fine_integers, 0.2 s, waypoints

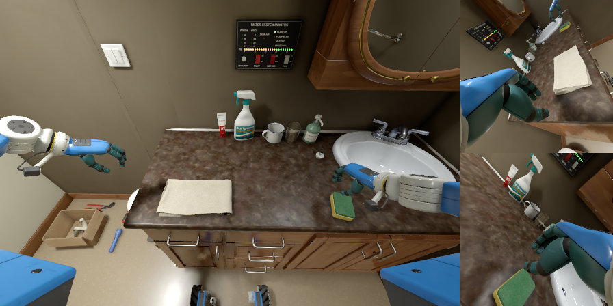R 468 -379 948, 17 3 -98, 97 16 17, 32, tips 15 23 125, 21 71 125, 4 70 126. L 507 390 1002, 7 -12 -99, -48 86 -14, 32, tips 15 -23 125, 21 -70 125, 4 -70 126. Base. Head 0 46. Camera 133 0 1452, 70 0 -72, 0 -100 0
46811,-37864,94751,19526,23065,1997,3206,1533,2328,12457,2110,7069,12543,407,7000,12554,50737,38959,100177,-7841,29947,-2112,3208,1550,-2322,12502,2088,-7047,12494,406,-7013,12554,0,0,0,5,7982

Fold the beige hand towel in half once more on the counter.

done
